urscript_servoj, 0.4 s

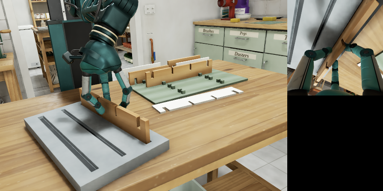R joints -17 7 87 -38 -89 -98, 429 35 61, -1 2 -100, -40 92 2, 41, tips 0 -18 153, 30 17 153, -29 17 153. Torso joints 813. Base. Camera 976 -11 289, -90 23 -36, 27 96 -6
servoj([-0.2889, 0.1152, 1.5190, -0.6717, -1.5461, -1.7096])
rq_move(185)
set_thumb([0.000, -0.018, 0.153])
set_index([0.030, 0.017, 0.153])
set_middle([-0.029, 0.017, 0.153])
set_torso([0.813])
set_base([0.000, 0.000, 0.0000])

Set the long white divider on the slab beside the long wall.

servoj([-0.2863, 0.1161, 1.6031, -0.6719, -1.6110, -1.7644])
rq_move(181)
set_thumb([0.000, -0.020, 0.152])
set_base([0.000, 0.000, -0.0001])
